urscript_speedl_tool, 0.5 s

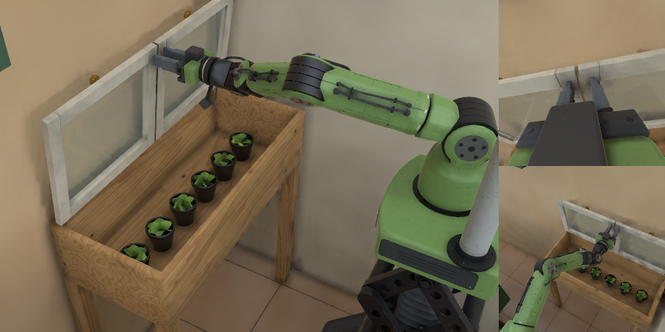R -202 736 1291, -88 2 48, 48 1 88, 34. Camera 1838, 1 64 77, 100 -2 0

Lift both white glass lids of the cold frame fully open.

speedl(in_tool([0.005, 0.000, 0.023, 0.00, 0.00, 0.00]), a=5)
rq_move(163)
